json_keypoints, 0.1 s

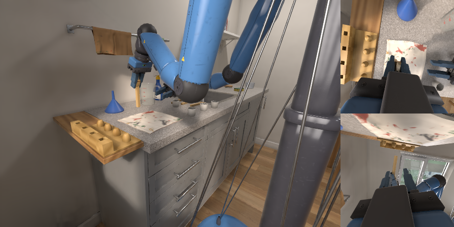R 503 -20 1033, -6 98 -19, -94 -12 -33, 35. L 511 131 1099, 42 0 -91, 1 -100 0, 17. Base. Camera -110 573 1199, 64 -70 -31, -74 -68 1
{"right": {"points": [509.7, -137.9, 1055.2, 528.2, -17.0, 1041.6, 476.9, -23.5, 1023.7]}, "left": {"points": [460.2, 130.9, 1208.1, 510.7, 112.3, 1099.2, 510.5, 149.6, 1099.1]}, "base": [0.0, 0.0, 0.000]}

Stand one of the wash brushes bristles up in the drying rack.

{"right": {"points": [511.0, -147.7, 1062.8, 528.1, -27.4, 1043.1, 479.9, -36.9, 1019.0]}, "left": {"points": [462.1, 144.2, 1207.6, 512.8, 134.3, 1098.8, 512.6, 154.8, 1098.8]}, "base": [0.1, 0.1, 0.000]}
